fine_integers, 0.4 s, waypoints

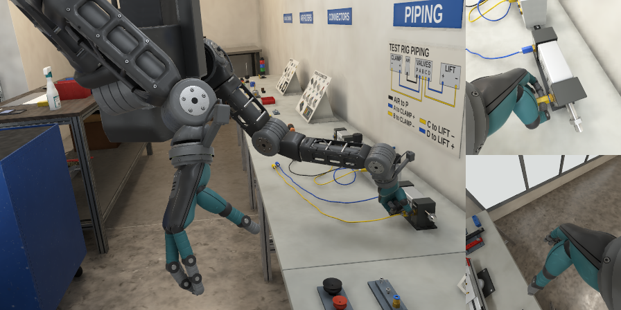R 324 -524 1132, 57 3 -82, -54 -74 -40, 96, tips 15 -12 123, 21 106 124, 4 106 125, -13 107 122. L 649 216 833, 53 -27 -80, 28 -84 47, 2, tips 17 -35 105, 20 -58 108, 7 -45 62, -10 -44 55. Base. Camera 502 -1007 1447, -29 91 -31, 96 27 -9
32389,-52391,113172,-26117,9846,-7937,9600,1496,-1195,12309,2112,10565,12424,395,10618,12530,-1255,10668,12163,64948,21555,83318,25887,5687,6813,218,1726,-3455,10525,2026,-5843,10788,652,-4502,6236,-992,-4354,5531,0,0,0

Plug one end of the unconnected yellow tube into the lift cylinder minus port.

32311,-52397,113155,-26122,9849,-7929,9600,1493,-1193,12310,2113,10562,12425,394,10616,12531,-1256,10666,12164,64767,21540,83317,25899,5697,6794,588,1750,-3044,10747,1935,-6167,10792,653,-4481,6300,-991,-4362,5533,-1,0,1
